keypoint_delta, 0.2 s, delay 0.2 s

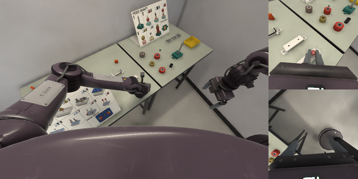R 416 530 244, 0 100 0, 1 0 -100, 110. L 64 667 419, 13 71 69, 98 0 -18, 15. Base. Camera 723, 0 88 48, 100 0 0

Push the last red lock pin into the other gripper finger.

R500500500500500500500500500 L500473498485501504513500498 B500500500
